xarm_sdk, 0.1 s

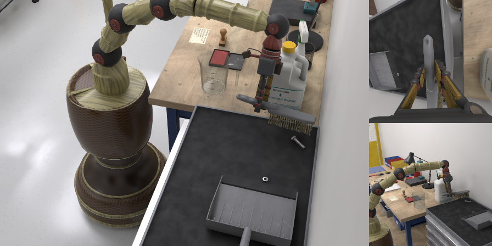R 727 -246 1054, -5 -35 -94, 10 93 -35, 26. Camera 828 -1435 2141, -21 67 -71, 96 28 -2
arm.set_servo_cartesian([727.2, -246.3, 1054.3, -159.3, -0.8, 173.4])
arm.set_gripper_position(165)

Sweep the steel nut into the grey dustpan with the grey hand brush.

arm.set_servo_cartesian([715.0, -274.5, 1054.5, -158.4, -0.4, 174.9])
arm.set_gripper_position(0)
